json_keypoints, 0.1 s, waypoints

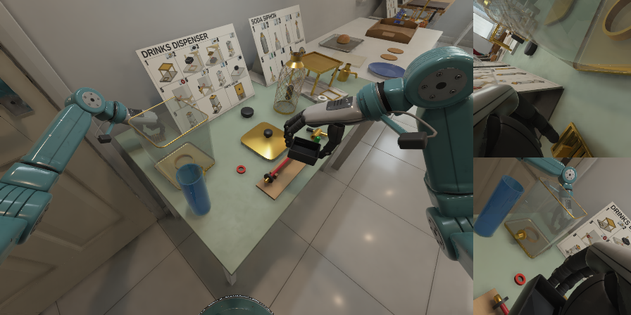R 485 -159 928, 4 9 -100, 44 89 10, 59, tips 15 8 125, 21 82 125, 5 83 125. L 686 302 782, 24 6 -97, -48 88 -7, 17, tips 15 -24 124, 15 -69 125, 6 -44 75. Base. Head 0 50. Camera 203 0 1227, 64 0 -77, 0 -100 0
{"right": {"points": [479.4, -170.2, 1047.4, 467.3, -194.8, 924.1, 502.3, -124.2, 932.0], "thumb": [15.4, 8.2, 124.5], "index": [21.1, 82.1, 125.4], "middle": [4.8, 82.8, 125.4]}, "left": {"points": [656.7, 294.9, 898.4, 677.3, 317.8, 781.0, 694.9, 285.3, 783.5], "thumb": [15.1, -24.4, 123.9], "index": [15.4, -69.2, 125.3], "middle": [6.3, -43.7, 74.5]}, "base": [0.0, 0.0, 0.000], "head": [0.000, 0.874]}

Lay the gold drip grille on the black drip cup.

{"right": {"points": [479.7, -170.5, 1047.4, 471.1, -187.8, 924.7, 499.1, -130.1, 931.5], "thumb": [16.2, 25.1, 123.5], "index": [21.2, 71.9, 124.6], "middle": [4.1, 76.4, 124.6]}, "left": {"points": [656.5, 295.1, 898.6, 677.2, 318.1, 781.1, 695.0, 285.4, 783.8], "thumb": [15.2, -24.2, 123.9], "index": [14.9, -69.2, 125.3], "middle": [6.9, -43.7, 74.5]}, "base": [0.0, -0.2, 0.000]}
